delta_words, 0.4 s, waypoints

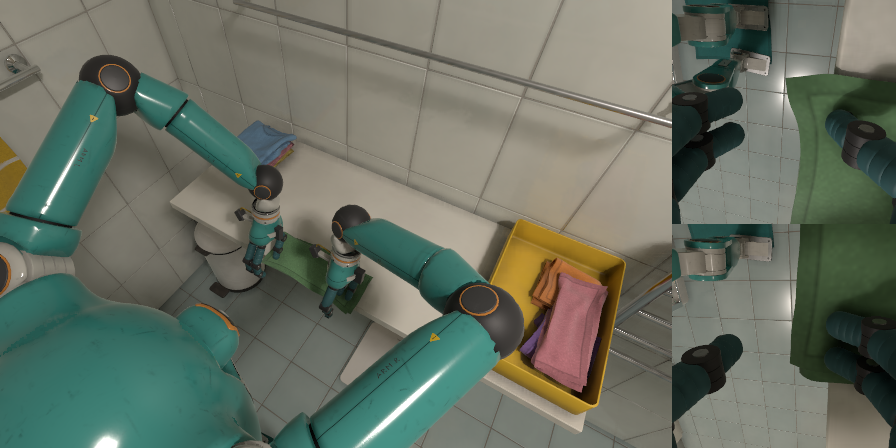R -16 782 380, -14 97 -19, 52 23 82, 48, tips 0 -33 145, 12 32 147, -12 32 147. L -184 782 487, -12 97 -19, 52 23 82, 48, tips 0 33 146, 12 -32 147, -12 -31 147. Base. Camera 1667, -2 79 61, 100 2 0

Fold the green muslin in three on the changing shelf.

R down 6 tipaway 7 tipright 5 close 5t500504500i500497500m500497500 L left 1 down 6 near 1 tipaway 8 tipright 5 close 3t500498500i500500500m500501500
